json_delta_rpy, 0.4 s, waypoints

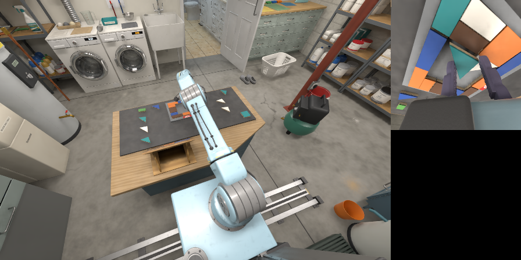R 769 -28 51, 0 0 -100, -71 -70 0, 34. Base. Camera 10 161 744, 57 -19 -80, -32 -95 0

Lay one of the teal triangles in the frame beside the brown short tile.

{"arm": {"position": {"x": 0.0, "y": 0.0, "z": -10.0}, "rotation": {"roll": 0.0, "pitch": -0.1, "yaw": 0.0}, "grip": 0.39}, "base": {"forward": 0.0, "left": -0.2, "turn_left": 0.0}}
